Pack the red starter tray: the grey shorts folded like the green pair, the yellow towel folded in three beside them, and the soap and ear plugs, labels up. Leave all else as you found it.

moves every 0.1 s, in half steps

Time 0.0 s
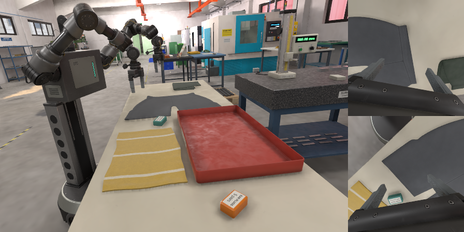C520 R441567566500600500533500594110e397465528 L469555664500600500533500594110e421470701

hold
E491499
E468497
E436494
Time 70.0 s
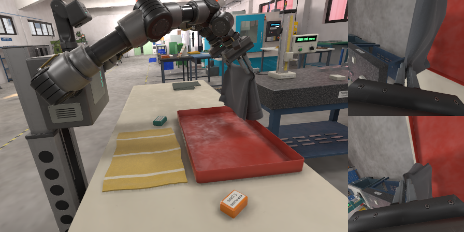C520 R576534469553585504415553492006e485480435 L571534524553585505415553493007e474483538

hold
hold
hold
hold
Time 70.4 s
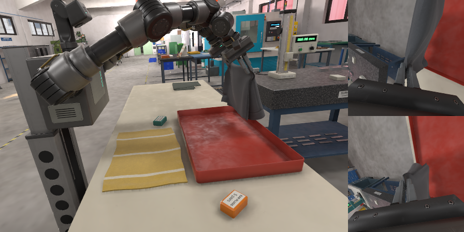C520 R576534469553585504415553492006e485480435 L571534524553585505415553493007e474483538

hold
hold
hold
hold
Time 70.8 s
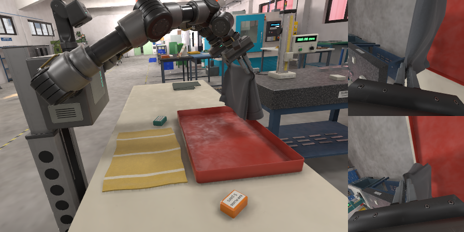C520 R576534469553585504415553492006e485480435 L571534524553585505415553493007e474483538

hold
hold
hold
hold
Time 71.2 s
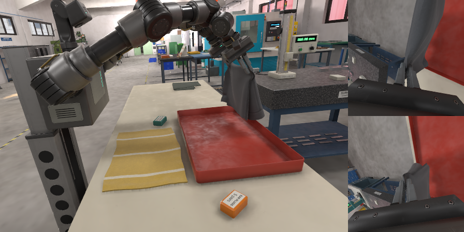C520 R576534469553585504415553492006e485480435 L571534524553585505415553493007e474483538

hold
hold
hold
hold
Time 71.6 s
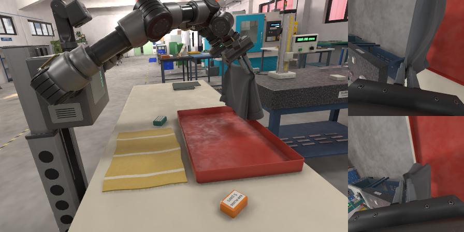C520 R576534469553585504415553492006e485480435 L571534524553585505415553493007e474483538

R476502497500500504500 L476502499500500504500
R452504495499500510500 L454506497499500510500
R440504493498500514500 L440502495498500514500
R442506494498500514500 L442506494498498514500
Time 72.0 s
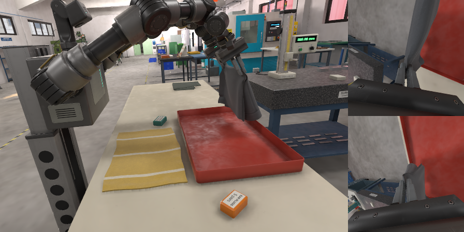C520 R567535468546588504412547492006e484477430 L562535523546589504412547493007e472479543

R462518496499500510500 L462516496
R484528496 L484530498500500504500
R498536500 L498534500
R502534500 L502534502
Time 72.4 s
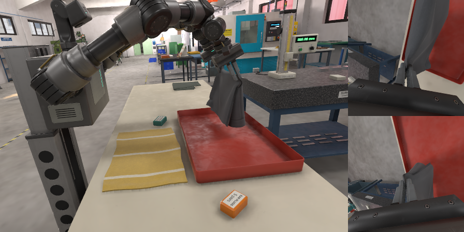C520 R564540467544590503410544492006e485477426 L559540523544590504411544492007e472479547

R516524502500500496500 L514524502500500498500
R530516501501500492500 L530516503501500494500
R542514503501500492500 L542514503501500492500
R544516505501500492500 L546516505501498492500
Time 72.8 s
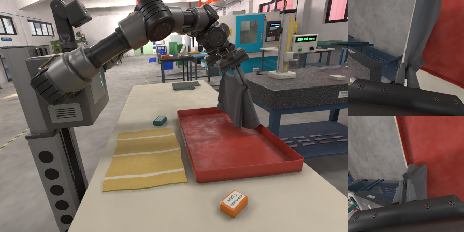C520 R571545468547588504412547493006e487482428 L566545523547588504412547493007e475483545

R544514505501500492500 L544516505501500490500
R542514505501500492500 L540514504501500490500
R532514504499500492500 L532514504501500492500
R522516502499500494500 L524516503
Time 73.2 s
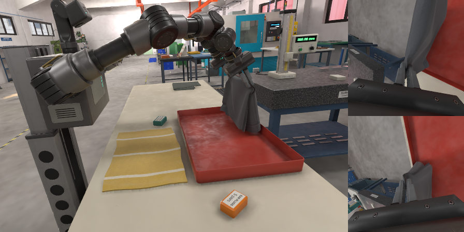C520 R578549469551586504415552493006e489488433 L573549524551586504415552493007e477490541

R518516500 L518516502500500496500
R516516502500500496500 L516514502
R510510501 L510510501
hold
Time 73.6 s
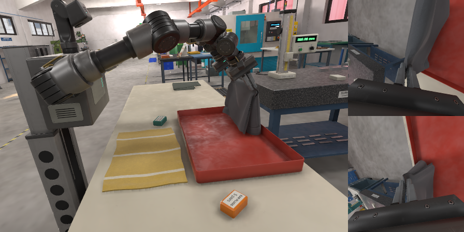C520 R581552469553585504415553493006e490491435 L576552524552585505415553493007e479495538

hold
hold
hold
hold
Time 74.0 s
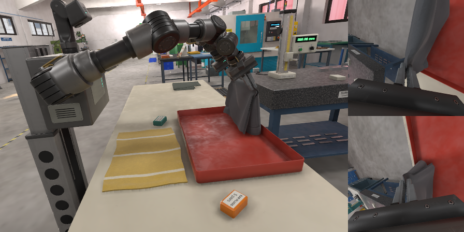C520 R581552469553585504416553493006e491492435 L576552524553585505415553493007e479495538

L500498502
L500498502
hold
hold
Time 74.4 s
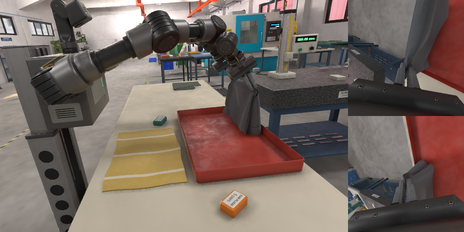C520 R581552469553585504416553493006e491491435 L576552524553585504415553493007e479495538

hold
hold
L500498500
hold
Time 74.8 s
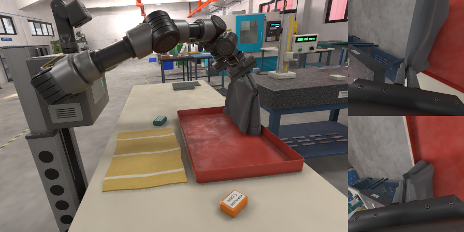C520 R581552469553585504415553493006e491491434 L576552524552585504415553493007e479495538

hold
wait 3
R492510499 L492510501
R482520498 L482520500e502498536
R474518497 L474518499
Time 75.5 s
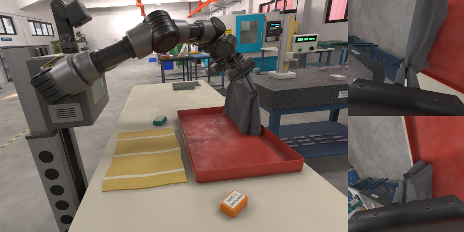C520 R579554469553585504416553493006e491491432 L575554524553585505415553493007e479494542

R470508497e496480467 L470508497
R466502496 L466502496
R464502496 L464502496
R462506496 L462504496
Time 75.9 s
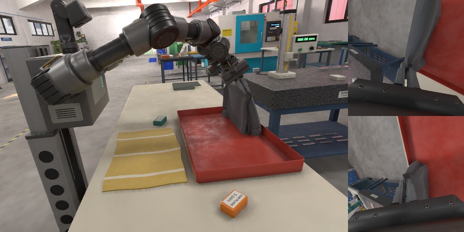C520 R573556468553585504416553493006e490488425 L568555524553585505416553493007e478491550

R458508495 L458508497
R456508495 L456510497
R454510495 L454510497
R456516495 L456516495500500498500
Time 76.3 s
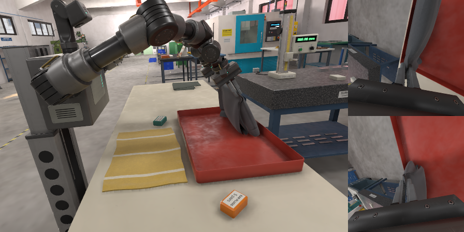C520 R565557468553585504416553493006e489485418 L561557523553585505415553493007e476488558

R460524496 L460524496
R462530496500500498500 L462530496500500498500
R462530496e498500480 L462528496
R474518497 L474516499
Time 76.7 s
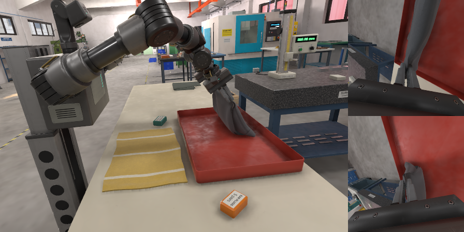C520 R556563467554584505416554493006e489486413 L552563522554584505416554493007e475488563

hold
hold
L502500500
hold
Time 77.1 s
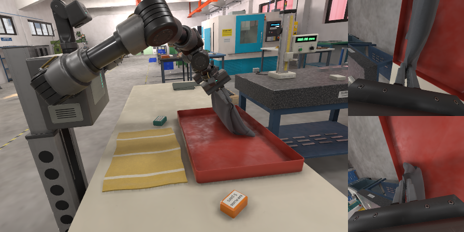C520 R555564467554584505416554493006e489485413 L550564522554584505416554493007e475488564

hold
hold
hold
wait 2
R484502498 L482502498
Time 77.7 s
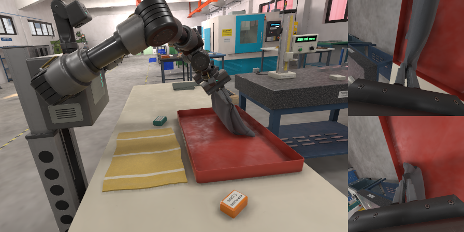C520 R555564467554584505416554493006e489486413 L550564522554584505416554493007e475488563

R468506496 L466506498
R458508495 L460508498
R460508496 L462508496
R476504497 L476504497
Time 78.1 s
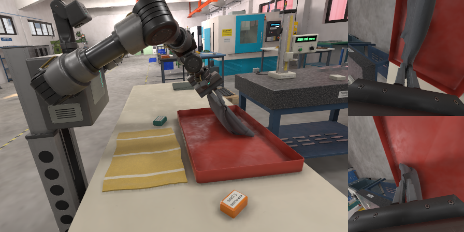C520 R547566466554584505416554493006e489485410 L542566521554584505416554493007e474487566

hold
hold
hold
hold
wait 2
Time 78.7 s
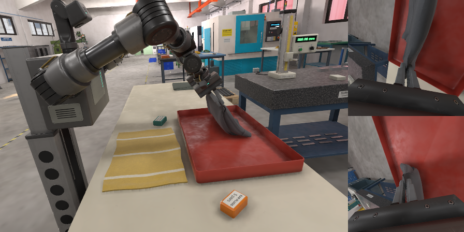C520 R547566466554584505416554493006e489485410 L542566521554584505416554493007e474487566

hold
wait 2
R488516499500500498500 L488516499500498498500
R476532497500500496500 L476532497500498496500
R472542495 L470542497498500496500
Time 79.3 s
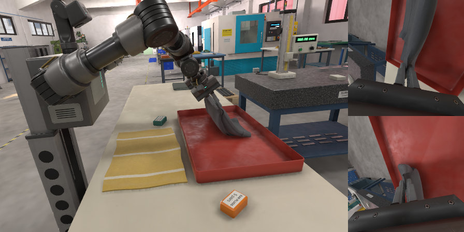C520 R544570466555583505417555493006e489486410 L539570521555583505417555493007e475489567

R472542495500500496500e506514501 L472540499498500496500
R470542497 L472542499500500496500
R472540497498500496500 L472540499500500496500
R474540497498500496500 L472540497500500496500
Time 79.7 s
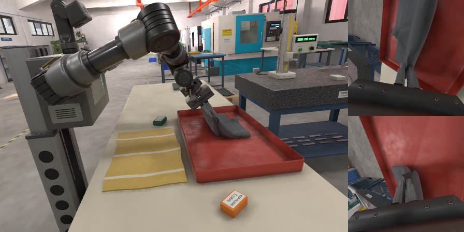C520 R539578465557582505418557493006e491490410 L534578520557582505418557493007e476493568

R476540497500500496500 L476540497500500496500
R476538497501500494500 L476540497501500494500
R476540497501500494500 L476538497501500494500
R476538497 L476538499500500496500
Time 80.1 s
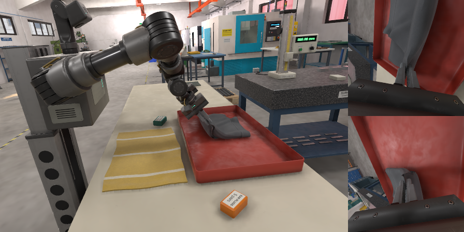C520 R533587464560580505420560493006e493495411 L528587520560580505421560493007e478498567

R476540497500500496500 L478538500500500496500e507516487
R478538498499500494500 L478538498501500494500e510522485
R480536496499500494500 L478536498e510524485
R480534498501500494500 L480534498500498496500
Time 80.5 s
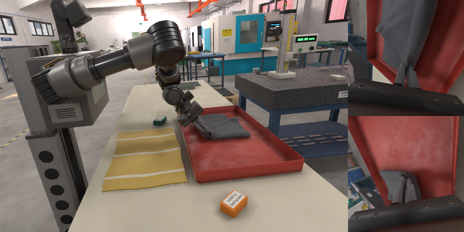C520 R529594464562578505422563493006e495500414 L525594519562578505422563494007e480503565

R482532498500500496500 L482532500500498496500
R490520499 L490520499500500496500
R496508500 L496508500
hold
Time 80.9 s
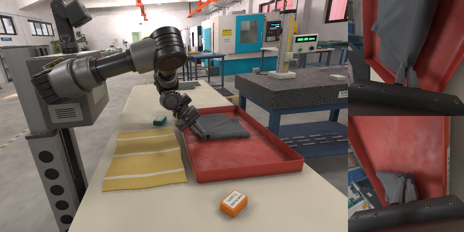C520 R527599464564577505423564493006e496504416 L522599519564577505424564493007e481506563

hold
R490502497e499496508 L490502499
R482506496500500498516e499494512 L482504498500500500515
R484504498e499496510 L484504498
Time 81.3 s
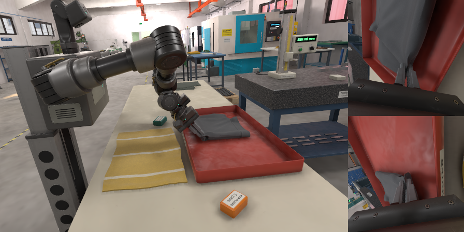C520 R524600463564576506424564494006e496503417 L520599519564577505424564494012e481506562

R490500499500500500528e499500506 L492500501500500500527
R496496500 L496498500
R494496499 L494496499
R486486498 L484484498
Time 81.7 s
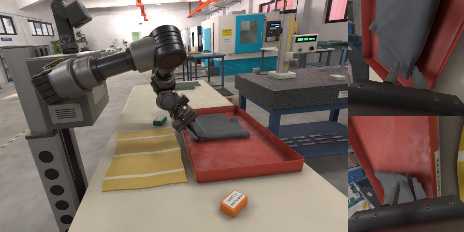C520 R523599463564577506424564494034e495503418 L518599519564577505424564494034e481506562

R476472499 L476472497
R470466497 L470466497
R470466497 L470466497
R472466497 L472468497
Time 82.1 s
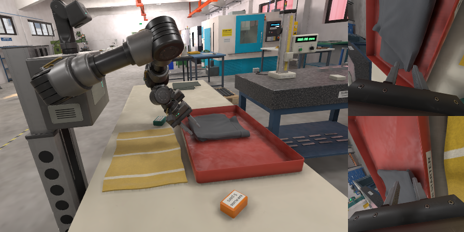C520 R517592463564577506424564494034e494497419 L513592518564577505424564494034e480500560

R472464499498500502506 L474466497500500500506e487450474
R476458499499500506500 L476456497499500506500
R480448498499500512511 L480446498501500512511
R484442498498500516500 L482440498500500516500
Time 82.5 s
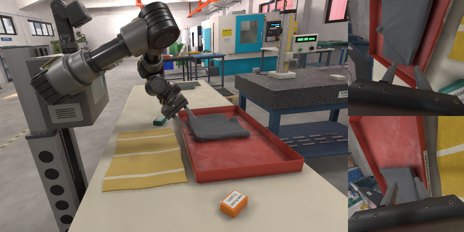C520 R513582462560580505420560493045e490488418 L508582518560580505420560494045e476489559

R484442498498500518500 L484442498498500518500
R484442500498500516500e472446465 L486442498498500518500
R486444500498500516500e471450471 L486446498498500516500
R490464499 L490464499
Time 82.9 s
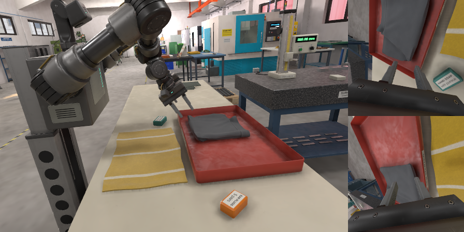C520 R510571462550586504414551492045e485477411 L505571518551586504414551493045e471479565

hold
hold
hold
hold
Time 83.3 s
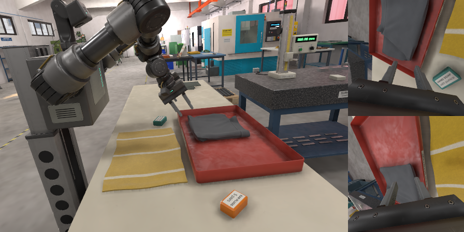C520 R510571462550587504414550492045e484476410 L505570518550586504414550493045e470478566

hold
R498498502
hold
hold
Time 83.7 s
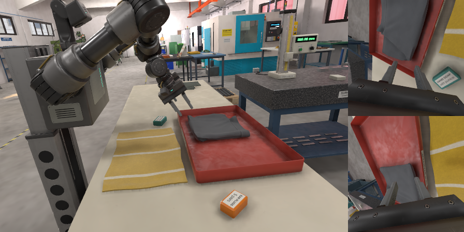C520 R509570462550586504414550492045e484476411 L505570518550586504414550493045e470478566

hold
hold
B500500498
B500500491
B500500480
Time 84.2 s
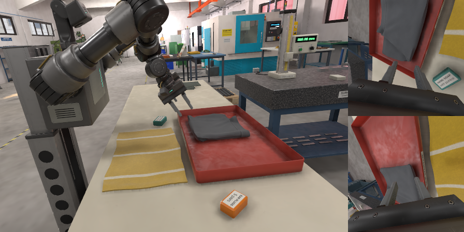C520 R509570460550586503414550494045e483476410 L505570516550586503414550494045e471478565

R500500496 B500500468
L500500496 B500500458
R498500496 B500500450
R498500498 B500500441
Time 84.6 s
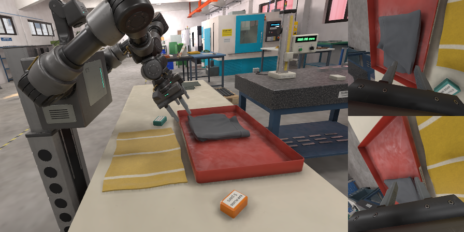C520 R505570443550587497414550505045e474476398 L509570499550586497414550505045e479478554

L500498498 B500500434
B500500428
B500500423
L498500498 B500500420
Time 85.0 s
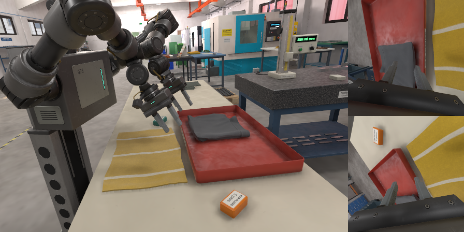C520 R494570417548586486417550523045e455476380 L510570471548586486417550523045e492478532

R498498498500502500500 B500500417
B500500417
B500500417
B500500420
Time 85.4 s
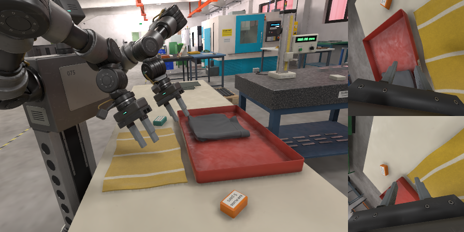C520 R475570391543587475425550543045e429476365 L503570440544586475425550543045e501478503

R501500502 B500500423
B500500430
B500500435
B500500443
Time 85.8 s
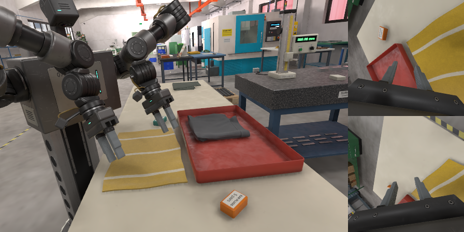C520 R455570374537587467435550557045e403476357 L492570416538586467435550557045e503478477

B500500451
R501500502 L501500502 B500500460
B500500471
R503500503 L503500503 B500500481
